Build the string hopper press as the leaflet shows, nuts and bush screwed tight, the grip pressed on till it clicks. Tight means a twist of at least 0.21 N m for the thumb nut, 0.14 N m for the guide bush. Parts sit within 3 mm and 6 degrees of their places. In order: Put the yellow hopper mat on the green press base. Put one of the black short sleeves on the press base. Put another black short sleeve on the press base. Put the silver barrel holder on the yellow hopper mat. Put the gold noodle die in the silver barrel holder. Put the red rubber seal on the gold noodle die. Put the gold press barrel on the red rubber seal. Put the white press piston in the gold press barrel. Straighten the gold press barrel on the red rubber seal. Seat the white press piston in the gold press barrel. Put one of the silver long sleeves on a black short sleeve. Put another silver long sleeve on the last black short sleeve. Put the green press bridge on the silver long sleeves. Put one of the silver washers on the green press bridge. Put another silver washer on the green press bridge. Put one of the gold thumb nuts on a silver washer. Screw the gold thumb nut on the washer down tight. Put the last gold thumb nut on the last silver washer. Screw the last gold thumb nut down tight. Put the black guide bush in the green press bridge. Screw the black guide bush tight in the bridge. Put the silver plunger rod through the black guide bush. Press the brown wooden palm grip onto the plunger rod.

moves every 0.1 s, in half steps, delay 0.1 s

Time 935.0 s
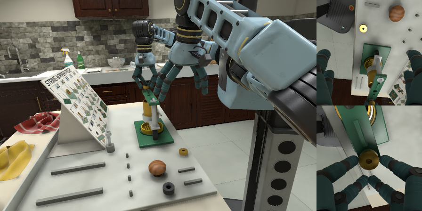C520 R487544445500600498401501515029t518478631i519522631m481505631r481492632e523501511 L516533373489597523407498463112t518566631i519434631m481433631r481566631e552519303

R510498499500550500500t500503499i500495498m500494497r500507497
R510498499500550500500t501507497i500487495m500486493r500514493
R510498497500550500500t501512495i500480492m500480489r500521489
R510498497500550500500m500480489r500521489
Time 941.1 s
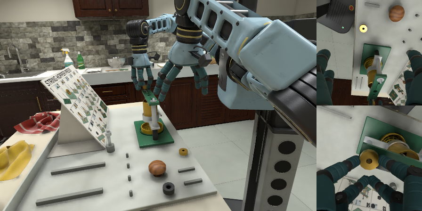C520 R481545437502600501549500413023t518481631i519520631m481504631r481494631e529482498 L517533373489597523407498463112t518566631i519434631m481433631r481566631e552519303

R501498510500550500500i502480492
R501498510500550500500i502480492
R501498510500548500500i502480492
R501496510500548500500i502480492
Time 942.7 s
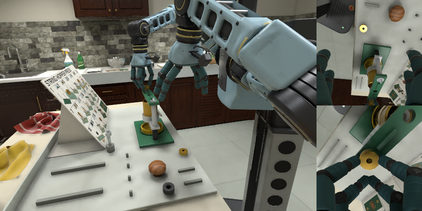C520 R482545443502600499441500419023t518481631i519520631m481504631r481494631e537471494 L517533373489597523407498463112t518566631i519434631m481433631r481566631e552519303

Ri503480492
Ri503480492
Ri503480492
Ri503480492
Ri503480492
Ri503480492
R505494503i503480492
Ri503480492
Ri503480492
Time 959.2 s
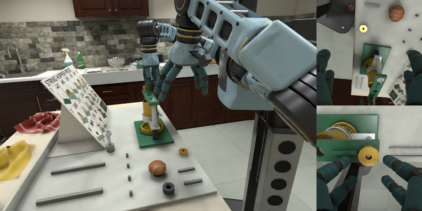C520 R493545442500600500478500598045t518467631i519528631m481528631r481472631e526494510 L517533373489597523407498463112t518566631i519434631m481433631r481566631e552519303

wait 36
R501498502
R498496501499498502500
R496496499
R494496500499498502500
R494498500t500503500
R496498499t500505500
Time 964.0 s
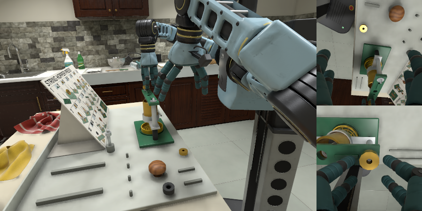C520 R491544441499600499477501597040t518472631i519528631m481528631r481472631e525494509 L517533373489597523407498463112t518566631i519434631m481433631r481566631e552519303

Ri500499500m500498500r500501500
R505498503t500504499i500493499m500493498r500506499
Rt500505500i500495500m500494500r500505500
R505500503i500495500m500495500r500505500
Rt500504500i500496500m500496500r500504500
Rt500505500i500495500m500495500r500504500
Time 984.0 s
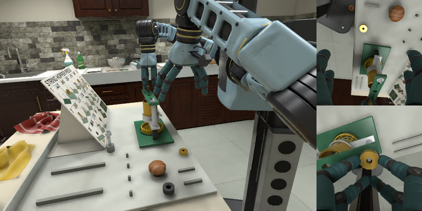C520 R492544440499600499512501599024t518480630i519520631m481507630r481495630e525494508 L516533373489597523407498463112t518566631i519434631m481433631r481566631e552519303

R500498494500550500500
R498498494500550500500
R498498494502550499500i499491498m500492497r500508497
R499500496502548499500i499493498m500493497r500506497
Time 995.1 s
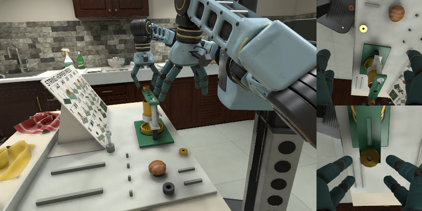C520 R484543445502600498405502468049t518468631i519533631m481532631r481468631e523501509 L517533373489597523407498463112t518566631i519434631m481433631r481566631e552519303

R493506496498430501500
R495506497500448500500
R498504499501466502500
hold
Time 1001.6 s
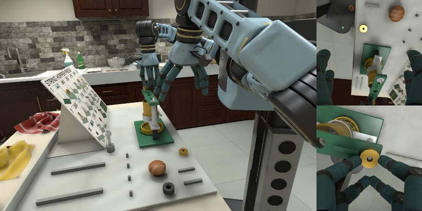C520 R492545443500600499456501590023t518481630i519521630m481506630r481495630e525495510 L517533373489597523407498463112t518566631i519434631m481433631r481566631e552519303

Rt500499500i500501500m500501500r500499500
Rt500498500i500502500m500502500r500498500
Rt500496500i500504500m500504500r500496500
Rt500489500i500512500m500518500r500482500
Rt500486500m500520500r500479500
Rt500493500i500505500m500517500r500482500
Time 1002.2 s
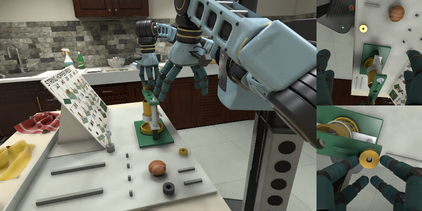C520 R491545443500600499456501590033t518476631i519525631m481512630r481489631e525495510 L516533373489597523407498463112t518566631i519434631m481433631r481566631e552519303

Rt500500501i500499500m500509500r500490500
hold
Rt500502500
R501500504500490500500
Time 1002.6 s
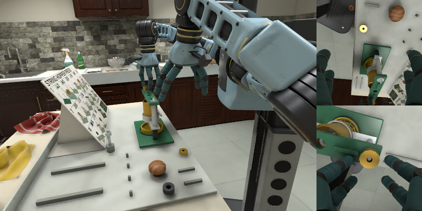C520 R491545443500600499456501590044t518470631i519530631m481528631r481472631e525495510 L517533373489597523407498463112t518566631i519434631m481433631r481566631e552519303

R500500506498476501500
R498500509498452501500
R494500510498430501500
R493500512500414500500
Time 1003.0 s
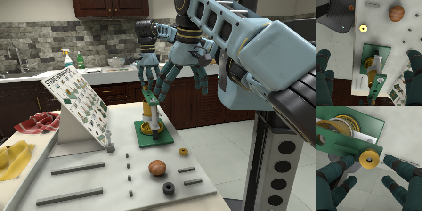C520 R491545443500600498441502581042t518471631i519529631m481528631r481471631e525496511 L517533373489597523407498463112t518566631i519434631m481433631r481566631e552519303

R491500511498406501500
R491500511498404501500e496512501
R490500509498402501500
R488498508498402501500
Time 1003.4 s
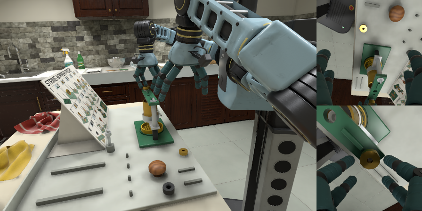C520 R489545445501600498411502545042t518471631i519529631m481528631r481471631e524499511 L517533373489597523407498463112t518566631i519434631m481433631r481566631e552519303

R487498504498402501500
R486500502498404501500
R487498497498404501500
R489500497500410500500
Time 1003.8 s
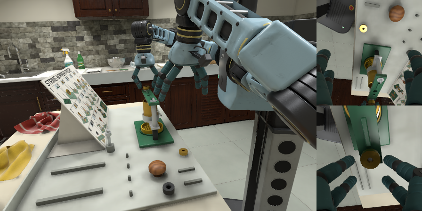C520 R486545446502600497401502489042t518471631i519529631m481528631r481471631e523501511 L517533373489597523407498463112t518566631i519434631m481433631r481566631e552519303

R490500494500418500500
R493498496501434502500
R495498497499450502500
R500498500498470501500
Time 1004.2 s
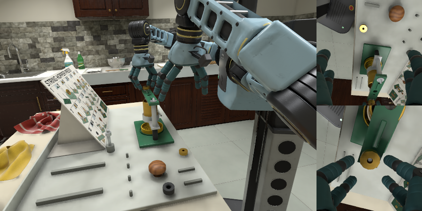C520 R483545444503600499417502444042t518471631i519529631m481528631r481471631e522503508 L517533373489597523407498463112t518566631i519434631m481433631r481566631e552519303

hold
R502500501500494500500
hold
hold
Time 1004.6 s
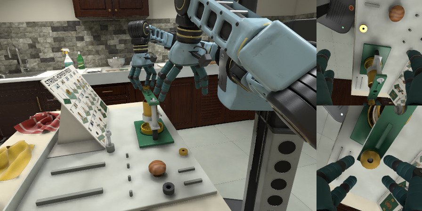C520 R483545444504600498426502433042t518471631i519529631m481528631r481471631e522504508 L517533373489597523407498463112t518566631i519434631m481433631r481566631e552519303

hold
R502500501t500504500i500496500m500496500r500505500
R500502500
Rt500504500i500496500
Rt500504500i500496500m500496500r500504500
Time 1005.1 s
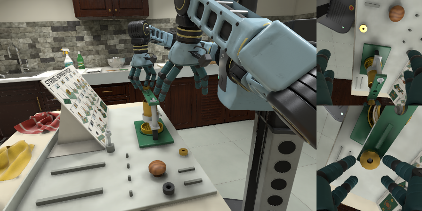C520 R483545444503600499426502433037t518473631i519527631m481526631r481474631e522504508 L517533373489597523407498463112t518566631i519434631m481433631r481566631e552519303

Rt500504500i500496500m500496500r500504500
Rt500504500i500496500r500504500
Rt500504500i500496500m500496500r500504500
Rt500499500i500496500r500504500
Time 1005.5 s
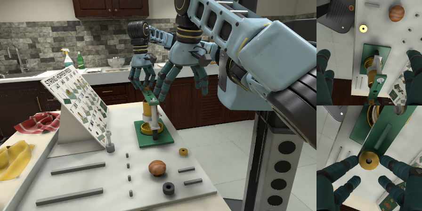C520 R482545444503600499426502433028t518478631i519522631m481522631r481479631e522504508 L517533373489597523407498463112t518566631i519434631m481433631r481566631e552519303

Rt500499500i500501500m500496500r500504500
Rr500504500
Rm500496500r500504500
Rr500504500
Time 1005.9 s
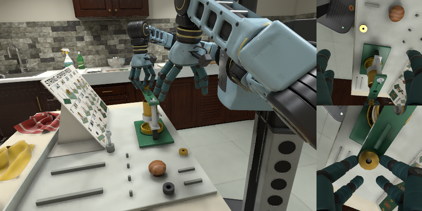C520 R482545444503600499426502433029t518477631i519522631m481518630r481484631e522504508 L517533373489597523407498463112t518566631i519434631m481433631r481566631e552519303

Rm500496500r500504500
Rr500504500
Rm500496500r500504500
Rr500499500
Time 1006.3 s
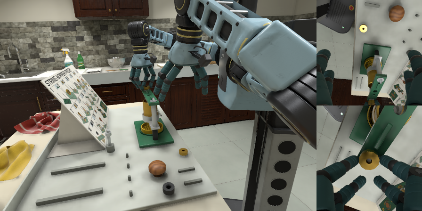C520 R482545444503600499426502433029t518477631i519523631m481514630r481488631e522504508 L517533373489597523407498463112t518566631i519434631m481433631r481566631e552519303

Rm500496500
hold
Rm500496500
hold
Rm500496500
hold
Rm500496500
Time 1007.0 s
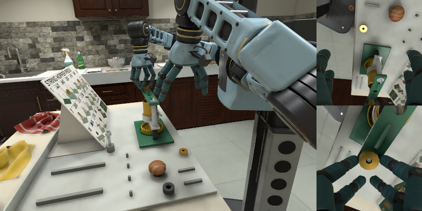C520 R482545444503600499426502433029t518477631i519523631m481507630r481487631e522504508 L517533373489597523407498463112t518566631i519434631m481433631r481566631e552519303

R505498503500508500500t500505499i500493499m500495498r500507498
R505498505500520500500t500501500i500499500m500501500r500501500
R507498504500530500500i500499500m500500501r500504500e504490505
R507498504500534500500t500499500i500501500r500503501
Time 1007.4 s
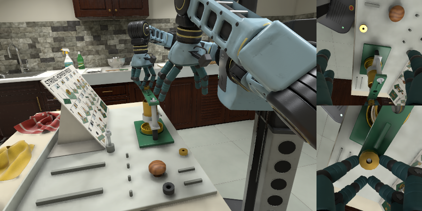C520 R483545444503600499422502438027t518479631i519522631m481505630r481489630e522504508 L517533373489597523407498463112t518566631i519434631m481433631r481566631e552519303

R507498504500534500500m500499501
R508500506500534500500r500504500
R506500507500534500500i500499500
R506500507500534500500t500507498i500489497m500489494r500511495
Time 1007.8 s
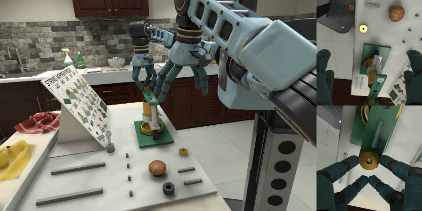C520 R484545445503600498411502455028t518478631i519522631m481506632r481491631e522502509 L517533373489597523407498463112t518566631i519434631m481433631r481566631e552519303

R507500504500534500500t500504500i500496500m500498499r500504499
R507498502500534500500t500499500i500500501m500498499r500502499
R507498502500534500500t500505499i500490497m500489495r500511495
R507500502500534500500t500512495i500480492m500479488r500520489
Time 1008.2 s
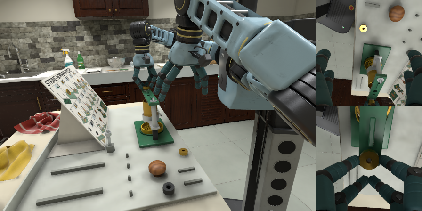C520 R485545445503600498403502476025t518479631i519520631m481505631r481493631e523502510 L517533373489597523407498463112t518566631i519434631m481433631r481566631e552519303

R509500502500534500500t500517494i500474489m500474484r500525485
R509500502500534500500i500476489
R509498502502534499500r500525485
R509498502502534499500
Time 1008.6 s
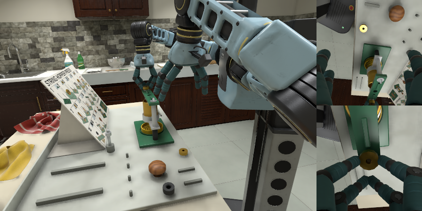C520 R485545445502600497400502493022t518481630i519519630m481504631r481493631e523501510 L517533373489597523407498463112t518566631i519434631m481433631r481566631e552519303

R509498502500534500500
R509500502501534502500
R509500502500536500500
R510498499500536500500
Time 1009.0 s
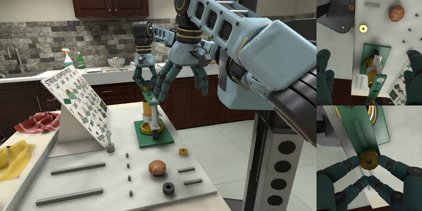C520 R487545445501600498401502513022t518481630i519519631m481504631r481494631e523501511 L517533373489597523407498463112t518566631i519434631m481433631r481566631e552519303

R510498499500534500500
R510498499500534500500e504488499
R510498499500534500500
R508498500500534500500
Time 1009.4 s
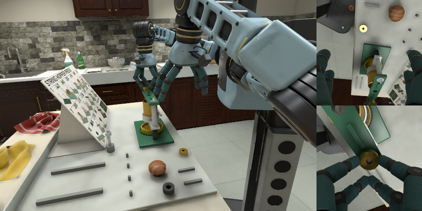C520 R488545445501600498407502536022t518481630i519519631m481504631r481494631e524499511 L516533373489597523407498463112t518566631i519434631m481433631r481566631e552519303

R508498498500534500500
R508498498500534500500
R508498498500534500500
R508498498500534500500
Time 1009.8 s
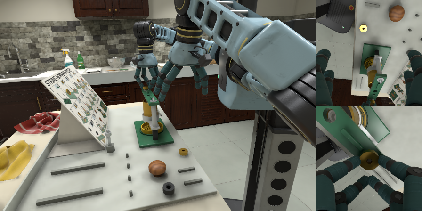C520 R489545445501600498414502552022t518481630i519519631m481504631r481494631e524498511 L517533373489597523407498463112t518566631i519434631m481433631r481566631e552519303

R508498498500534500500
R507498496500534500500
R507498496500534500500
R507498496500534500500
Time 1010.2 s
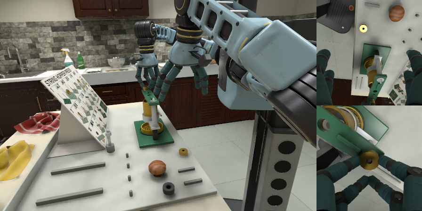C520 R490545444500600498428502570022t518481630i519519631m481504631r481494631e525497511 L517533373489597523407498463112t518566631i519434631m481433631r481566631e552519303

R507498496500526500500
R506498498
hold
hold
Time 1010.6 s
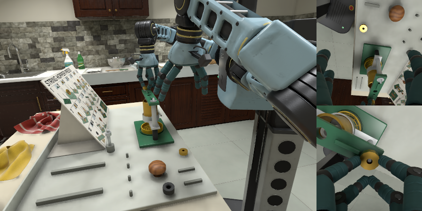C520 R490545444500600498437502577022t518481630i519520631m481504631r481494631e525497510 L516533373489597523407498463112t518566631i519434631m481433631r481566631e552519303

hold
Rt500509497i500483494m500483491r500517492
Rt500502499i500496499m500496498r500504498
Rt500498500i500502500m500502500r500498500
Rt500496500i500503500m500504500r500497500
Rt500493501i500506500m500508500r500492500
Rt500490501i500510500m500521500r500482500
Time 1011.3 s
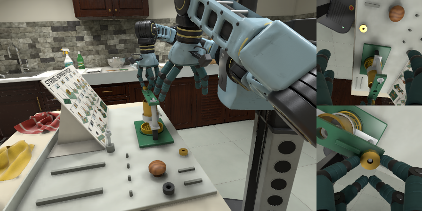C520 R491545443500600498437502577029t518478630i519523631m481507631r481491631e525497510 L517533373489597523407498463112t518566631i519434631m481433631r481566631e552519303

Rt500495501
Rt500499500i500502500
Ri500497500
hold
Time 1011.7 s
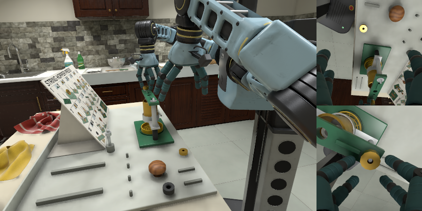C520 R490545443500600498437502577042t518472631i519530631m481526631r481474631e525497510 L517533373489597523407498463112t518566631i519434631m481433631r481566631e552519303

R501500502500496500500
R501500504500484500500
R500500506500466500500
R496498509500444500500
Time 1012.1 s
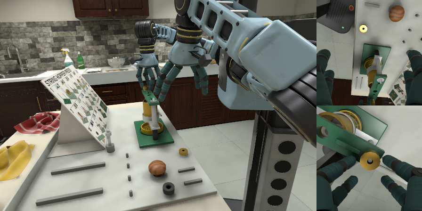C520 R490545444500600498433502574039t518473631i519527631m481527631r481473631e525497510 L517533373489597523407498463112t518566631i519434631m481433631r481566631e552519303

R493500510498426501500
R490500509498416501500
R488500508498414501500e497510497
R487500506498414501500
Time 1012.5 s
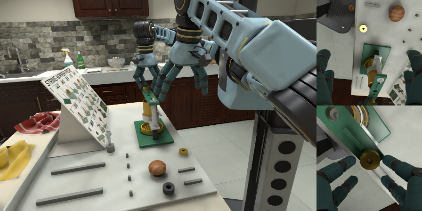C520 R488545445501600498408502540038t518473631i519527631m481527631r481473631e524499511 L517533373489597523407498463112t518566631i519434631m481433631r481566631e552519303

R488500503498412501500
R488500501498412501500
R490500501498412501500
R489500499499412502500
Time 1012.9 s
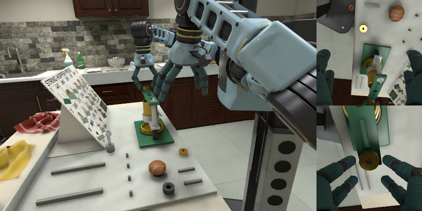C520 R485545445503600497401502490038t518473631i519527631m481527631r481473631e523501510 L517533373489597523407498463112t518566631i519434631m481433631r481566631e551519303

R491498496499416502500
R493498496500424500500
R493498498500434500500
R495500497500450500500
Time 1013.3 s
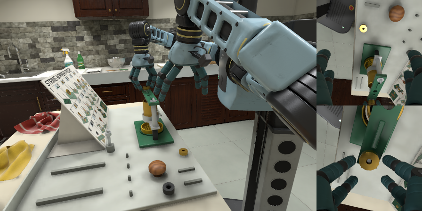C520 R483545444503600498417502445038t518473631i519527631m481527631r481473631e522503509 L517533373489597523407498463112t518566631i519434631m481433631r481566631e551519303

R498500499498464501500
hold
hold
R502498501
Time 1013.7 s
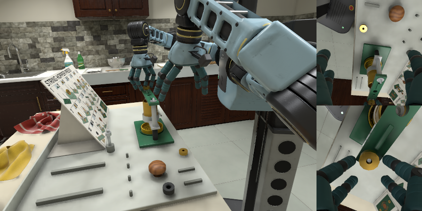C520 R482545444504600498429501429038t518473631i519527631m481527631r481473631e522504508 L517533373489597523407498463112t518566631i519434631m481433631r481566631e551519303

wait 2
Rt500505500i500495500m500495500r500505500
hold
Rt500505500i500495500m500495500r500505500
Ri500495499m500495499r500505499
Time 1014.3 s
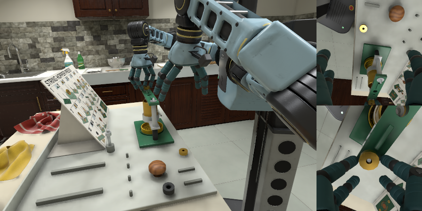C520 R482545444504600498429501429030t518477631i519524631m481523631r481477631e522504508 L517533373489597523407498463112t518566631i519434631m481433631r481566631e551519303

Ri500499500m500498500r500501500
Ri500499500
Rt500505500i500496500m500496500r500504500
Rm500495500
Rt501500500i500499500m500495500r500505500
Ri500501500m500495500r500504500
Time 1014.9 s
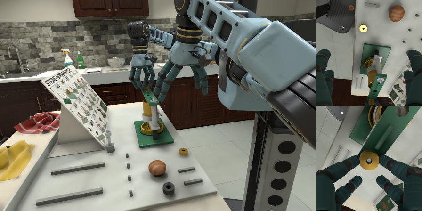C520 R482545444504600498429501429025t518480631i519521631m481517631r481482631e522504508 L517533373489597523407498463112t518566631i519434631m481433631r481566631e551519303

Rm500495500r500504500
Rm500495500r500504500
Rm500495500r500504500
Ri500499500m500495500r500504500
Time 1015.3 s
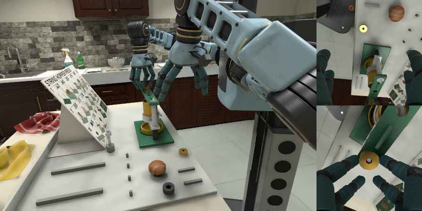C520 R482545444504600498429501429027t519479631i519522631m481513631r481486631e522504508 L517533373489597523407498463112t518566631i519434631m481433631r481566631e551519303

Rm500495500r500504500
Rm500495500r500504500
Rm500496500r500504500
Rm500497500r500504500
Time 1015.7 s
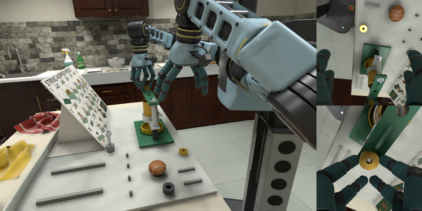C520 R482545444504600498429501429027t519479631i519521631m481507631r481491631e522504508 L517533373489597523407498463112t518566631i519434631m481433631r481566631e551519303

Rt500501499i500498499r500501499
Rt500508498i500487496m500489495r500510495
Rt500514495i500478491m500480488r500519489
Rt500517493i500474488m500476484r500524486
Rm500477485
Ri500475489
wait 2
R503498503500510500500
R505498505500522500500
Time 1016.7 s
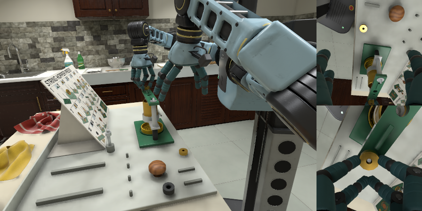C520 R482545444503600498429501429022t519481630i519519631m481503630r481493630e522504508 L517533373489597523407498463112t518566631i519434631m481433631r481566631e551519303

R505498505500532500500
R507498504502534499500e503488503
R507498504502534499500
R507498504500534500500
